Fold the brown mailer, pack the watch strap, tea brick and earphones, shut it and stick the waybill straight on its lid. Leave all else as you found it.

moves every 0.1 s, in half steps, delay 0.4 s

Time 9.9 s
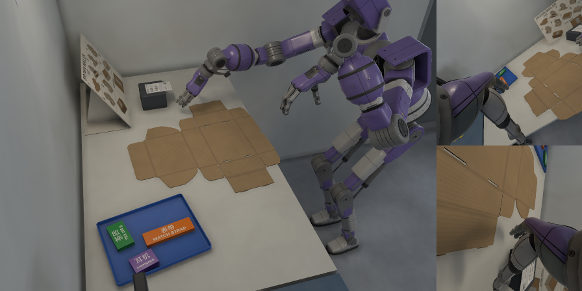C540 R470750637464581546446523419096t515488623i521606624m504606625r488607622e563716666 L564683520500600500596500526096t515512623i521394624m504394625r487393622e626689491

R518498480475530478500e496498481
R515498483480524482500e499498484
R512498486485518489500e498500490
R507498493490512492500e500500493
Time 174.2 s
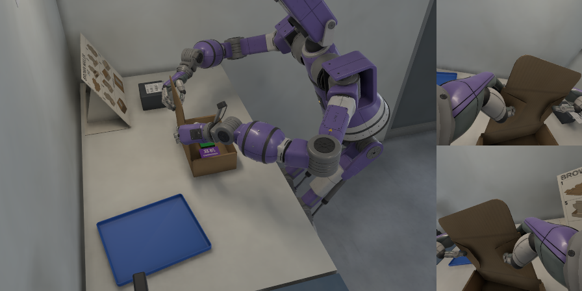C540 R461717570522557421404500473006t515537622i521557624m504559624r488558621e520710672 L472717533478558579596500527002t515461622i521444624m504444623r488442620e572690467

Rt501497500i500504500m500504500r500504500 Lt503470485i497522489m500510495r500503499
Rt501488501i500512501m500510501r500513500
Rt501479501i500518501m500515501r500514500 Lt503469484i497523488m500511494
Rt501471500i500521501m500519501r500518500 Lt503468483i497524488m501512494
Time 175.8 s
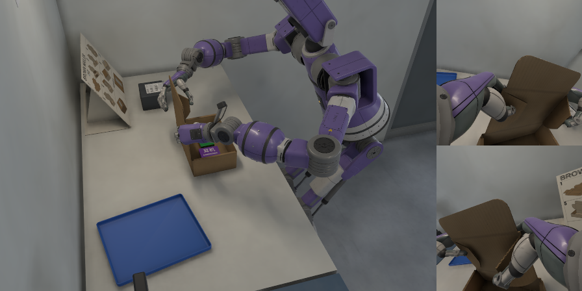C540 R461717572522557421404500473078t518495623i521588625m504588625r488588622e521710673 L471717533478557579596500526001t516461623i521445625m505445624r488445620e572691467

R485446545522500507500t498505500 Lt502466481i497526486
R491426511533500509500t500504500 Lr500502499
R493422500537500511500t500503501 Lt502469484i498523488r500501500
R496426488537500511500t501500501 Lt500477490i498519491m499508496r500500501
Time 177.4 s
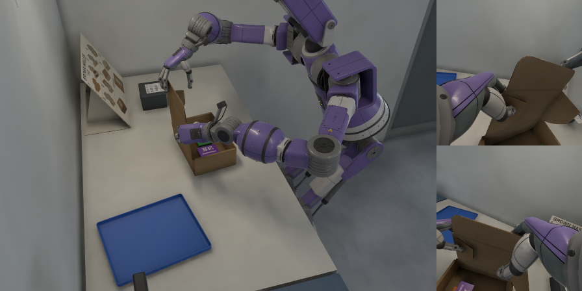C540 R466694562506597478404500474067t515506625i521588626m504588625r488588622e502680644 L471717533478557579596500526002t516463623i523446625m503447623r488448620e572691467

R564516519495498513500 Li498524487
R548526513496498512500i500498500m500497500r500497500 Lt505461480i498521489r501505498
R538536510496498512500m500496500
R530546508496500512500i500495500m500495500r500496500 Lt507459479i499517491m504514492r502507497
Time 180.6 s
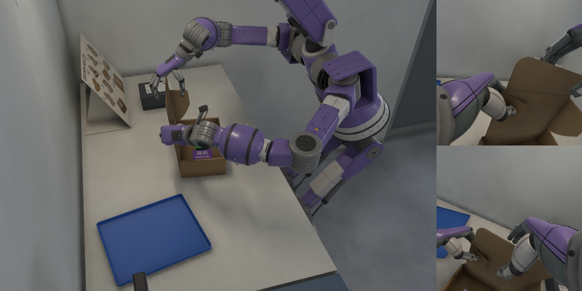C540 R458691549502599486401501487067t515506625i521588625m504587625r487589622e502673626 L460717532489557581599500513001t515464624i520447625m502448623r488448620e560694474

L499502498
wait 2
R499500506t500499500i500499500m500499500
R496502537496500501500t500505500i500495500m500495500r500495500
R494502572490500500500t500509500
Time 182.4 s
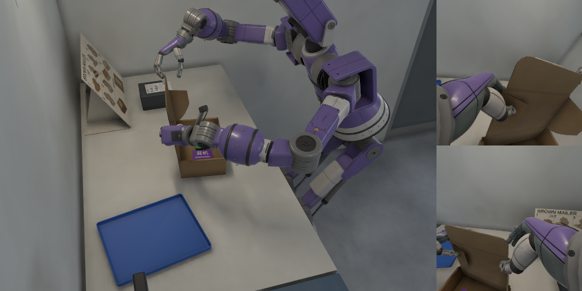C540 R456692587506581441401498488045t515518624i521577625m504578625r487579622e516693675 L460717532490557581599500513001t516464624i520447625m506448623r487448619e560694474

R494592495478500496500
R498590480
R508556463
R514518454
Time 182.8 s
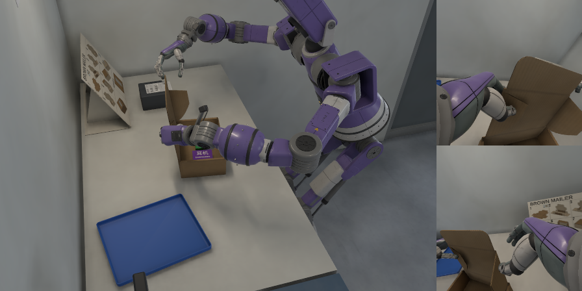C540 R455700596508565425401497488049t515515624i521579625m504579625r487579622e526698685 L460717532490558581599500513001t516464624i520447625m506448623r487448619e560694474

R515500458
R512500465
R508498470 Lt506461479r501502499
R504498471498500501500
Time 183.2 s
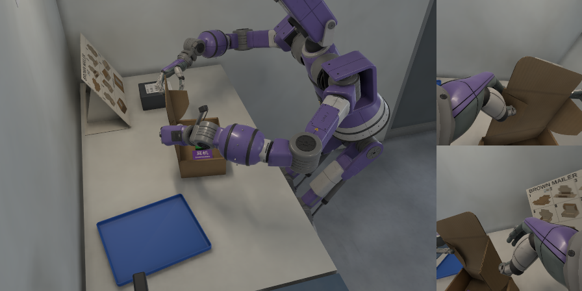C540 R456716591509557419401498488049t515515624i521579625m504579625r487579622e528707684 L460717532490558581599500513001t516464624i520447625m506448623r487448619e560694474

R499500471
R498502472
R499502484
R500502493t501500500
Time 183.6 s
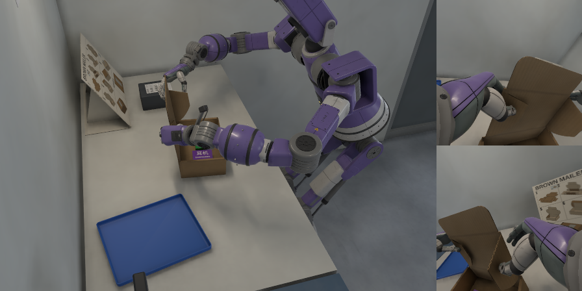C540 R458716584508558419401498488049t515515624i521579625m504579625r487579622e526709680 L460717532490558581599500513001t516464624i520447625m506448623r488448619e560694474

hold
hold
Lm499515490
R500502493501502497500t500505500i500495500m500495500r500495500
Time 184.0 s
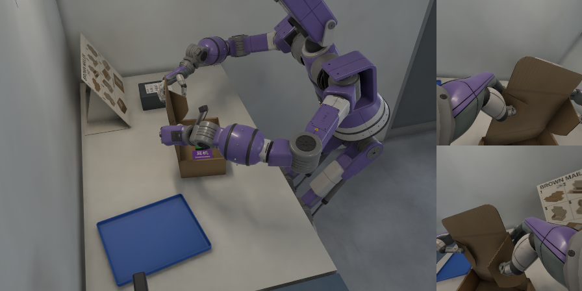C540 R458716579508557418401497488049t514515624i521579625m504579625r487579622e525711678 L460717532490558581599500513001t516464624i520447625m506448623r488448619e560694474

R499502484501504494500e489496488
R498500477501504494500t500501500i500495500m500495500r500495500
R496500476t500498500i500495500m500495500r500495500
R496502481i500495500m500495500r500495500
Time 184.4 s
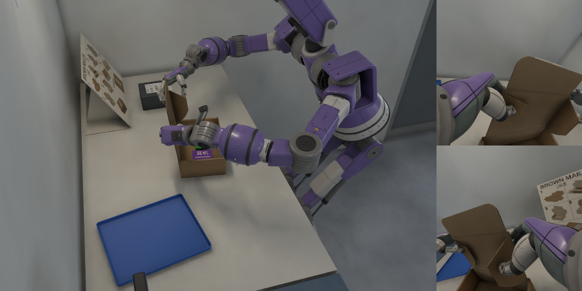C540 R458716579508557418401497488049t515515624i521579625m504579625r487579622e525711677 L460717532490558581599500513001t516464624i520447625m505448623r488448619e560694474

R494502485i500495500m500495500r500495500
R494502487i500495500m500495500r500495500
R493504490i500495500m500495500r500495500
R495504493i500495500m500495500r500495500
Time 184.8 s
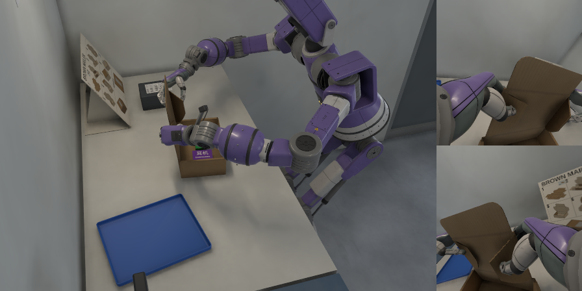C540 R457717575509557419401500490040t514516624i521571625m504571625r487571622e522711674 L460717532490557581599500513001t515464624i520447625m505448623r488448619e560694474

Ri500495500m500495500r500495500
Ri500495500m500495500r500495500 Lt505462480i500522489r500501500
Ri500495500m500495500r500495500
Ri500495500m500495500r500495500
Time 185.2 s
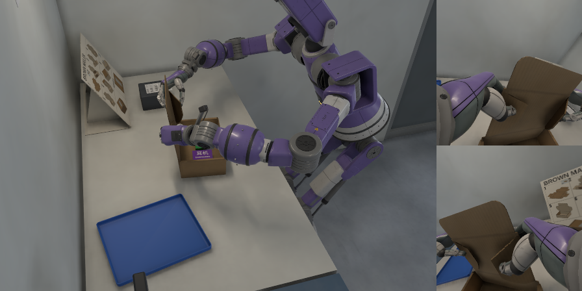C540 R456717573509557418401500490035t514515624i521565625m504565625r487565622e521711672 L460717532490558581599500513001t515464624i520447625m505448623r488448619e560694474

Ri500495500m500495500r500495500
Ri500494500m500495500r500495500 Lr500503499
Ri500500499m500497500r500495500
Rt502521497i499491496m500496498r500496500
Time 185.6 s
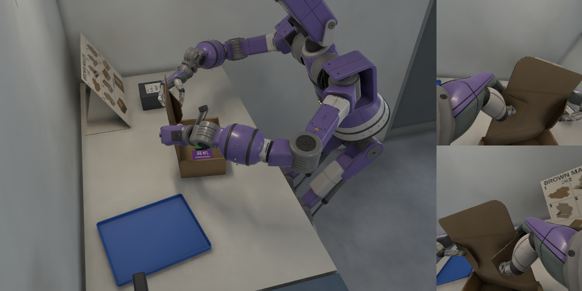C540 R456717572508557418401500490030t514515624i521560626m504560625r487560622e521711672 L460717532490557581599500513001t515464624i520447625m505448623r488447620e560694474

Rt504538490i499483492m501493495r501495498
Rt505547482i499475488m501488493r501492496
Rt503531486i499477488m501488493r501494497
Rt503530486i498474487m500486494r500496498
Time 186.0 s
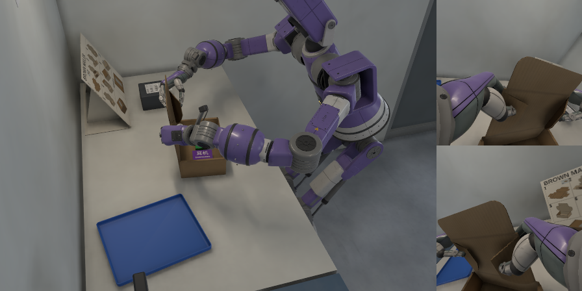C540 R456717573508557418400500490027t514515624i521557626m504556626r487555622e521711672 L460717532490558581599500513001t515464624i520447625m505448623r488448620e560694474

Ri498473487m500485494
hold
Rt502529487i498476488m499488494r501498499
Rt502533484i497475486m500488493
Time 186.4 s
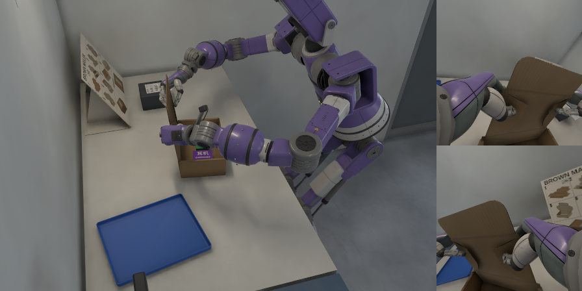C540 R456717572508557418401500490003t516534622i520552624m506551623r488550620e521712672 L460717532490558581599500513001t515464624i520447625m505448623r488448620e560694474

hold
Ri498475485
hold
hold
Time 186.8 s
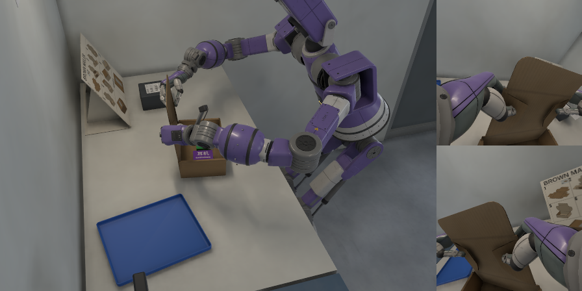C540 R456717573508557418400500490002t516532623i521550625m503549624r488549620e521712672 L460717532490558581599500512001t515464624i520447625m505448623r488448620e560694474

hold
R508498504499500503500t501518494i499487494m501494497r500499500
R514496510499502506500t501500500i501500500m500499500r500501500
R513494522t500499500i501501500m500501500
R510492535t500498500i501501500m500502500r500502500
R506494544i500500499m500502499r500503500
R503496549t500499500i499500499m500501499r500503500
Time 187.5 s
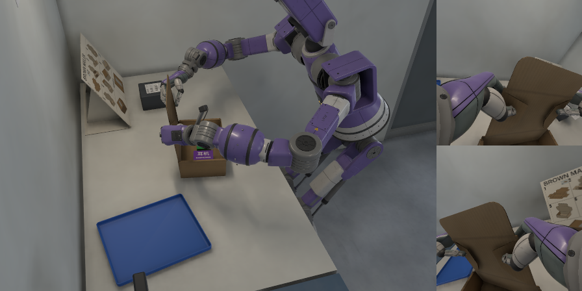C540 R457717573507557418400498490004t516531623i519551625m504549625r488549620e522712673 L460717532490557581599500512001t515464624i520448625m505448623r488447620e560694474

R496498554t500494500i500511499m500510499r500513501
R492498552t499487500i500517498m500519499r500516501
R491500536t499484501i500524498m501522500r500520501
R496500515i500516500m501518501
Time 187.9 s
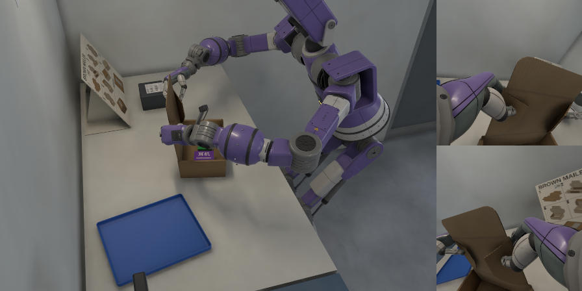C540 R459716581506557418400498491012t516528623i521556626m503553625r488552620e526710680 L460717532490557581599500512001t515464624i520448625m505448623r488447620e560694474

Rt500495501i500508501m501509501r499512501
Rt500501500i500501501
hold
hold
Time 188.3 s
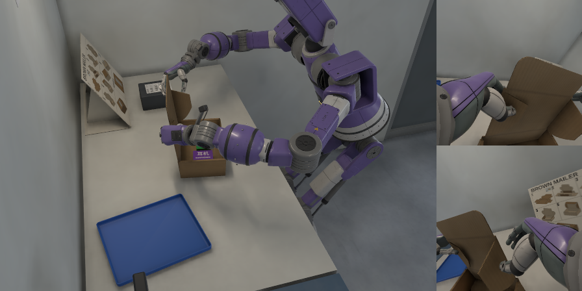C540 R457716588506557418400498491048t515513624i521578624m504575625r488572621e529707684 L460717532490558581599500513001t515464624i520447625m505448623r488447620e560694474

R496470512511500502500t500501500
R493442525523500501500
R490424521530502501500
R489428505534502500500
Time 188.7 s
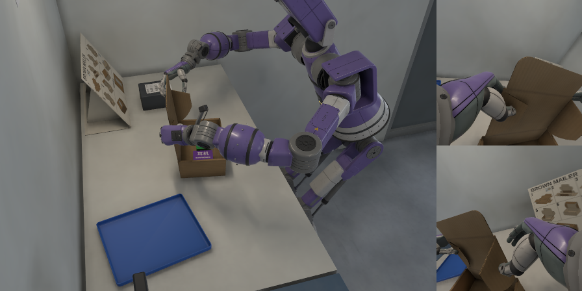C540 R457716588506557418400498491050t515514624i521579625m504579625r487579622e529707684 L460717532490558581599500513001t515464624i520447625m505448623r488447620e560694474

R488430486537502501500
R488434469538502503500e439444440 Lt504462480i499521489r501504499
R494448453538502503500
R498462441538502503500
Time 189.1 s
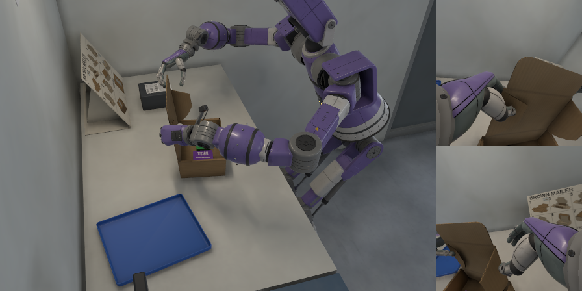C540 R456703592505571430400499492050t515514624i521579625m504579625r487579622e523699682 L460717532490558581599500513001t515464624i520447625m505448623r488447620e560694474

R499480432538502503500
R502492426538502503500
R505500426536502502500
R505500423536502502500
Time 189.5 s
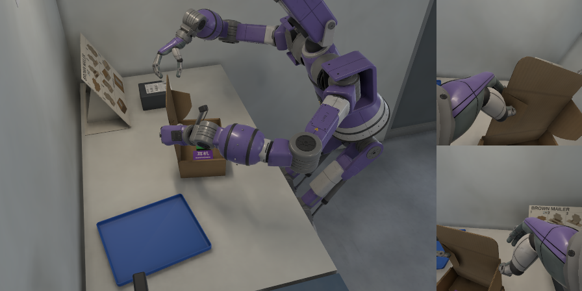C540 R454693586503586449400500493050t515515624i521579625m504579625r487579622e513691672 L460717532490558581599500513001t515464624i521447625m505448623r488448621e560694474

R503498417531502503500
R502496408523502501500e489456393
R502496401513500501500
R504498404
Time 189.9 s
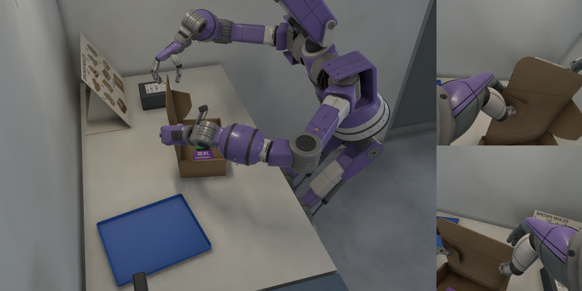C540 R455692573502596472400500494050t515515624i521579625m504579625r487579622e504682653 L460717532490558581599500513001t515464624i521447625m505448623r488448621e560694474

R503500434
R500500476
hold
R501500502498500501500
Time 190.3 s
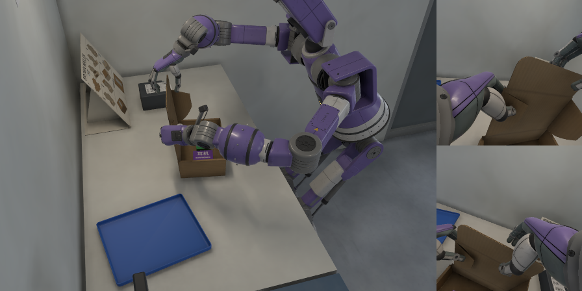C540 R455691555502599487400501495050t515515624i521579625m504579625r487579622e502674631 L460717532490558581599500513001t515464624i521447625m505448623r488448621e560694474

hold
hold
R499500498500498500500t500503500i500497500m500497500r500497500
R499500498500494500500t500505500i500495500m500495500r500495500
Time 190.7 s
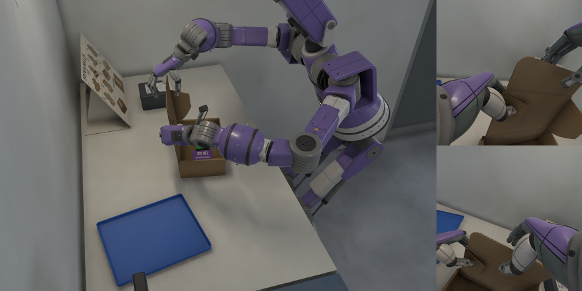C540 R455691549501599486400500495050t515515624i521579625m504579625r487579622e502673623 L460717532490558581599500513001t515464624i521447625m505448623r488448621e560694474

Rt500505500r500495500 Lm501515489r500505498
Rt500504500i500495500m500495500r500495500
Rt500504500i500496500m500495500r500494500
Ri500496500m500495500r500495500
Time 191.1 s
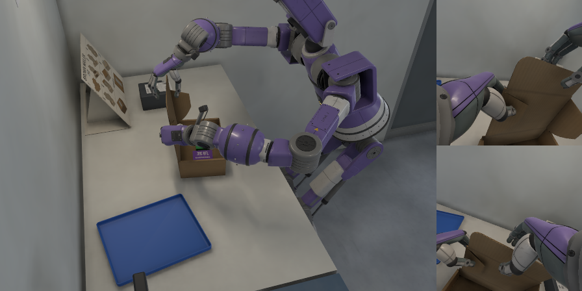C540 R456691549501599486400500493045t515517624i521577625m504576625r487577622e502673624 L460717532490558581599500513001t515464624i521447625m505448623r488448621e560694474

Rt500504500i500496500m500495500r500494500
Rt500504500i500496500m500495500r500494500
Rt500504500i500496500m500495500r500494500
Rt500504500i500496500m500495500r500494500
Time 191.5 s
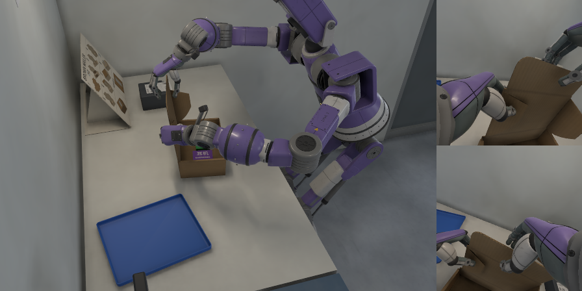C540 R456691549501599486400500492035t515521624i521572625m504571625r487571622e502673624 L460717532490558581599500513001t515464624i521448625m503448623r487448621e560694474

Rt500504500i500496500m500495500r500494500
Rt500504500i500496500m500495500r500494500
Rt500504500i500496500m500495500r500494500
Rt500505500i500496500m500495500r500494500
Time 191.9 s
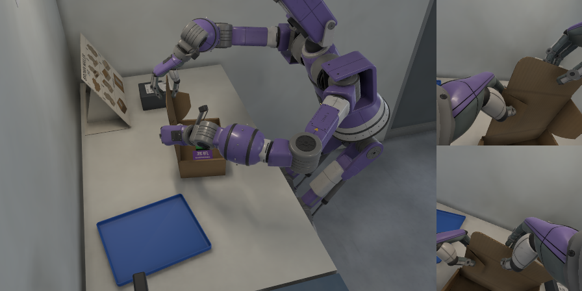C540 R456691549501599486400500492026t515525624i521567625m504565625r487564622e502673624 L460717532490558581599500513001t515464624i521448625m503448623r487448621e560694474

Rt500505500i500495500m500495500r500494500
Rt500505500i500495500m500495500
Rt500505500i500495500m500495500
Rt500505500i500495500m500496500
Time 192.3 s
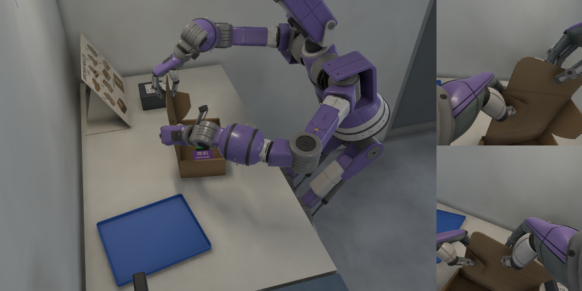C540 R456691549501599486400500492014t515531624i521561625m504558625r487555622e502673624 L460717532490558581599500513001t515464624i521448625m503448623r487448621e560694474

Rt500505500i500495500 Lt504462480m502514491r501505497
Rt499500500i500495500m500499500
Rt501513495i500494497m500496497r501497499
Rt503529487i499486493m500491495r501494497
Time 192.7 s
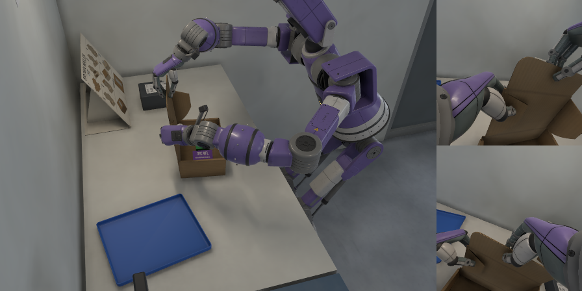C540 R456691549501599486400500492004t515536624i521556625m504553626r487552622e502673624 L460717532490558581599500513001t515464624i521448625m503448622r487448621e560694474

R514500503498500511500t506541475i498479487m501487492r501492496 L503502501499500503500
R532498504498500526500t506540476 L507502500500500507500
R543498506498500536500i498479488m502486492 L510500500500498510500
R545502505496502537500 L510502498500498510500
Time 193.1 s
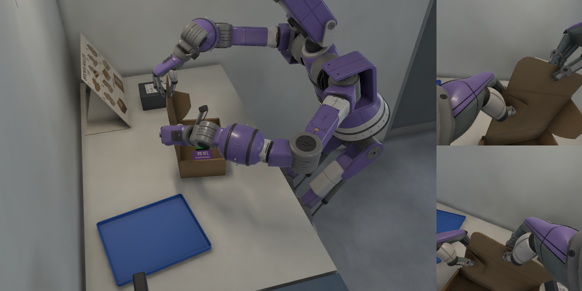C540 R456691549501599486400500492000t515538624i521552625m504552625r487552622e502673624 L460717532490558581599500513001t515464624i521448625m505448623r488448620e560694474

R546506502496502537500 L509502499500498510500
R544510501497500534500e500508517 L509500499498498508500
R544514501498500536500 L509500499498498508500
R543516502498502536500 L509502499500498510500i498518490
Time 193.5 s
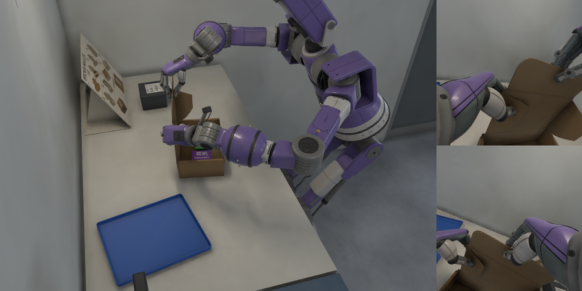C540 R462691550480597484403478492000t516540623i522552624m505551625r487551622e502676631 L462717532486557581599506512001t515465624i521448625m505448623r487447620e563695472

R540520501497502534500 L508502497500500510500
R537524501497500534500 L508500497500498510500
R533528499498500536500 L508500497500498510500t506461480i499516492
R532532500498502536500e501518484 L508500497500498510500
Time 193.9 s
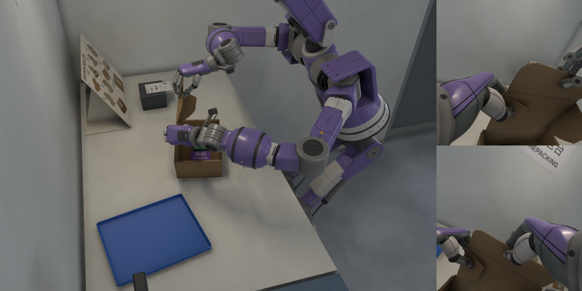C540 R469692550458589483410456493000t516540623i522552625m506551625r487551621e502678633 L463717532483557580599512512001t514465624i521450624m505448623r487446621e565696471

R530538501497502534500t504537478i497477487m499485492r502493497e501520484 L506500498501498512500
R524544503498500533500e501520487 L506500498500498510500t508460480
R512538504499500523500e502520489 L503498498500498507500
Rt505538477i497477488m501486493r501494497 Lt508460479r502509496
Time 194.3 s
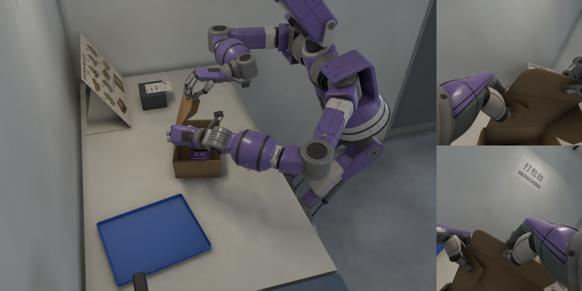C540 R477695550434572480427432494000t517541623i522553625m506552625r487551621e502682632 L466718532479556580597520512002t513466624i519450624m505448623r487446621e569698470

hold
R490518502
hold
hold
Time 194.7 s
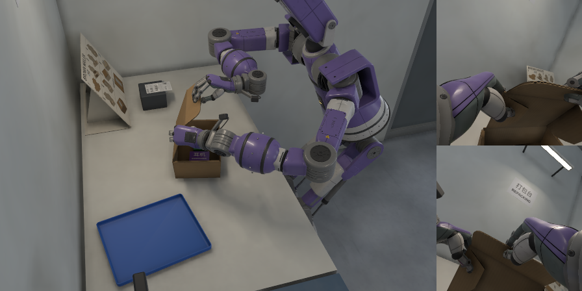C540 R482698550422559478440420495000t516541623i522552625m503552625r488551621e502684630 L467718533475555580596525512002t512465624i519449624m505448623r487445621e571699469

R497526502501502509500
R504534502501502519500 Lt509460479r501508496
R506540501500502524500e504536485
R503542501499502527500e506548488
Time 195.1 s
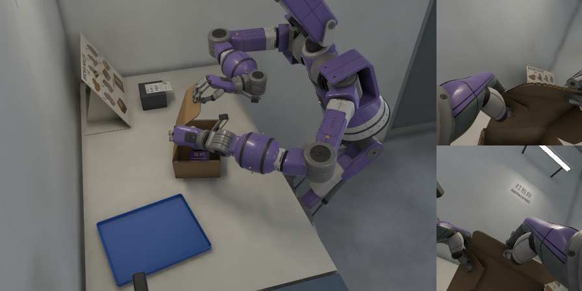C540 R481698550422559479440420495000t517541623i522552625m508552625r487551621e502684630 L467718533475555580596525512002t513465624i519449624m505448623r488445621e571699469

R502542503499502527500e510556493
R502542503499502527500e510558498
R499542503499502527500t505540476i497480489r501495498e513558501
R498544501501502529500e514558500
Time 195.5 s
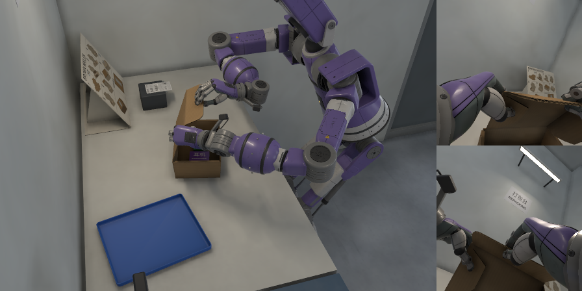C540 R484702550413545478455411496000t517540623i522552625m508552625r487551621e502689627 L467718532475555580596525512002t513465624i519449624m505447623r488445621e571699469

R494542499499502527500e515554504 Lt510460479
R493542500501502526500e518554505
R492542498503500525500e519550506
R489542498502500523500e519548506
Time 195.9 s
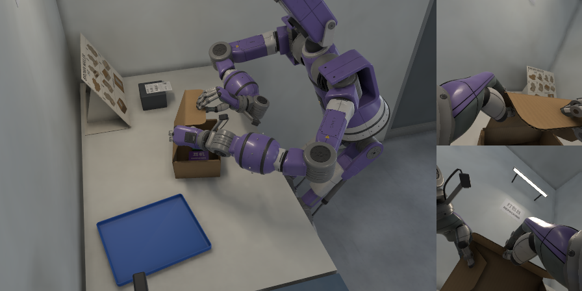C540 R485707551406527479473404497000t517539624i522551624m508553626r487552622e504697627 L467718532475555580596525512002t513465624i519449624m505448623r488446621e571699469

R489534498502500513500t505540476i497478488r501493497e512534504
hold
Lt511460479
hold
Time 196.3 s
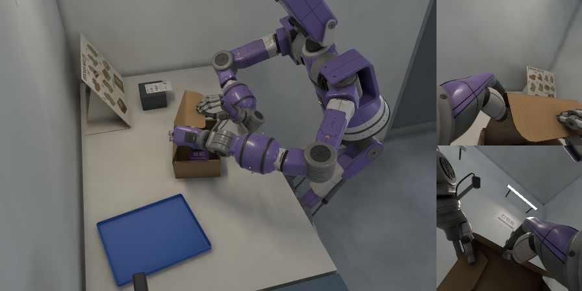C540 R484712551402503479497400498000t517539624i522552625m508554626r487553622e508709628 L467718532475555580596526512002t513465624i519449624m505448623r488446621e571699469

Rt503531484i498483492m497486494r501494498
Rt501511496i499494497m499496498r500498499
Rt500499500i499500500m501500500r500501500
Rt501499500i499501500m502501500r500501500
Rt501499500i500501500m501501500r500501500 Lt512459478
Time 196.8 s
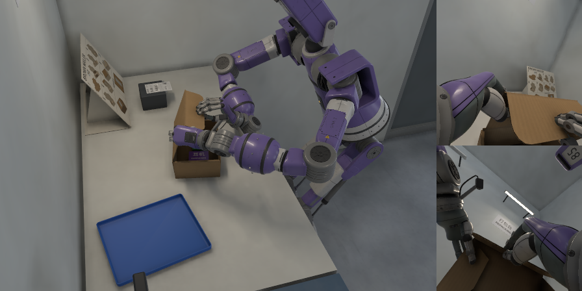C540 R484713551402499479501400498000t516539624i521552625m508554626r487554622e508711628 L467718532475555580596526512002t513465624i519449624m505448623r488446621e571699469

Rt501499500i500500499m501501499r500501499
Rt500495500i500503499m500504499r500504499
R497506499t499489500i499510499m499510499r500508499
Rt499485500i499517498m496516498r501513498
